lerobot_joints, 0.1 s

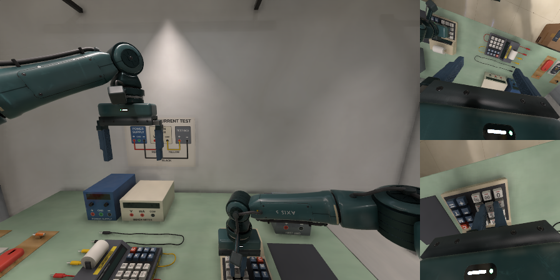R joints 98 27 -108 93 -84 76 -112, 479 -103 56, 0 0 -100, 7 100 0, 17. L joints 127 24 -93 64 117 -115 45, 485 159 407, 0 0 -100, 0 100 0, 110. Torso joints 381. Base. Camera 122 -5 514, 98 -5 -20, -5 -100 0
{"right_j1.pos": 97.6, "right_j2.pos": 27.3, "right_j3.pos": -107.8, "right_j4.pos": 92.8, "right_j5.pos": -83.8, "right_j6.pos": 75.8, "right_j7.pos": -112.2, "right_grip.pos": 16, "left_j1.pos": 126.9, "left_j2.pos": 24.1, "left_j3.pos": -92.9, "left_j4.pos": 64.2, "left_j5.pos": 116.6, "left_j6.pos": -115.0, "left_j7.pos": 45.4, "left_grip.pos": 100, "t1.pos": 380.9, "forward.pos": 0.0, "left.pos": 0.0, "turn_left.pos": 0.0}

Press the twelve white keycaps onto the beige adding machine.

{"right_j1.pos": 97.6, "right_j2.pos": 27.4, "right_j3.pos": -107.8, "right_j4.pos": 92.9, "right_j5.pos": -83.8, "right_j6.pos": 75.8, "right_j7.pos": -112.2, "right_grip.pos": 29, "left_j1.pos": 126.9, "left_j2.pos": 24.1, "left_j3.pos": -92.9, "left_j4.pos": 64.2, "left_j5.pos": 116.6, "left_j6.pos": -115.0, "left_j7.pos": 45.4, "left_grip.pos": 100, "t1.pos": 380.9, "forward.pos": -0.1, "left.pos": 0.0, "turn_left.pos": 0.0}
